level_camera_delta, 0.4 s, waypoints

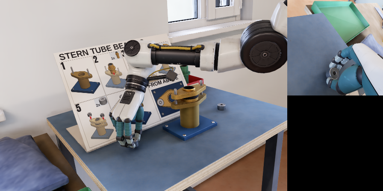R -60 357 620, 0 100 -1, -53 0 -85, 20, tips 15 28 124, 24 63 125, 6 64 125, -9 41 58, -21 41 52. Base. Camera 383, -3 34 94, 100 9 0

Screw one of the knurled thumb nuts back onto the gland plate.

R502458500500500500485t502515496i499493498m499493497r499501499l500500499 B500500500
